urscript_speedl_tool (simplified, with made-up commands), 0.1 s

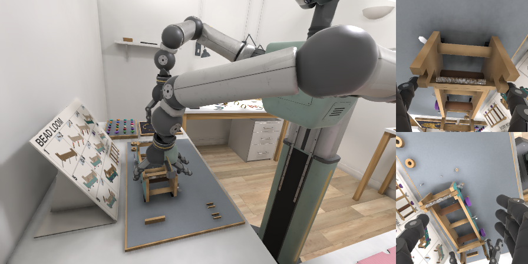R -118 254 732, 1 100 0, 100 -1 3, 99, tips 0 -59 145, 23 58 147, 0 58 147, -23 58 147. L -97 365 527, -14 92 36, -93 0 -38, 123, tips 0 71 145, 23 -100 132, 0 -69 147, -23 -101 131. Camera 456, 3 37 93, 100 -9 0

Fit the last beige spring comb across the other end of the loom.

right: speedl(in_tool([0.000, 0.000, 0.000, 0.00, 0.00, 0.00]), a=5)
right: rq_move(52)
right: set_thumb([0.000, 0.000, 0.000])
right: set_index([0.000, 0.000, 0.000])
right: set_middle([0.000, 0.000, 0.000])
right: set_ring([0.000, 0.000, 0.000])
left: speedl(in_tool([0.000, -0.003, 0.008, -0.05, 0.04, -0.06]), a=5)
left: rq_move(26)
left: set_thumb([0.000, 0.000, 0.000])
left: set_index([0.000, 0.000, 0.000])
left: set_middle([0.000, 0.023, 0.011])
left: set_ring([0.000, 0.000, 0.000])
